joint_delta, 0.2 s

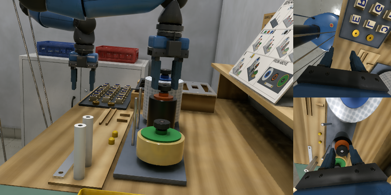R joints -9 17 83 0 -100 78, 536 -144 166, 0 0 -100, 93 36 0, 44. L joints -34 -24 111 0 -87 -51, 247 106 83, -1 1 -100, 99 10 -1, 52. Torso joints 843. Base. Camera 525 -860 303, -5 97 -24, 99 7 8

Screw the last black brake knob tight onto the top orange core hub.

R500501499501501246500 B500500500
